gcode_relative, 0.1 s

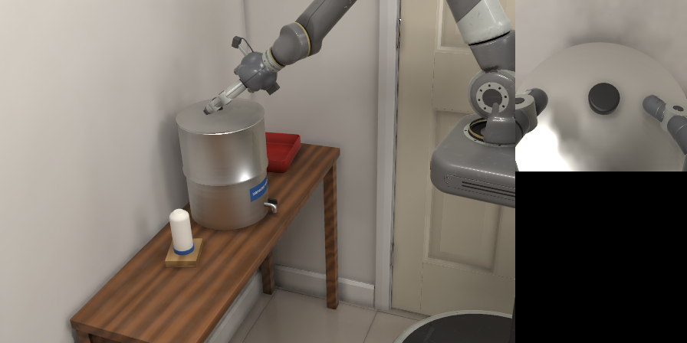R 733 108 1007, 79 13 -60, 16 -99 0, 97, tips 0 -67 176, 30 122 159, 0 54 178, -30 122 159. Base. Camera -245 1401 1640, 50 -73 -47, -84 -53 -7

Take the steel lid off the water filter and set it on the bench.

G91 G1 X1.8 Y0.6 Z-1.6 A0.0 B0.0 C0.0 S78.3
M100 (thumb) 0.0 2.7 0.0
M100 (middle) 0.0 -3.6 0.0
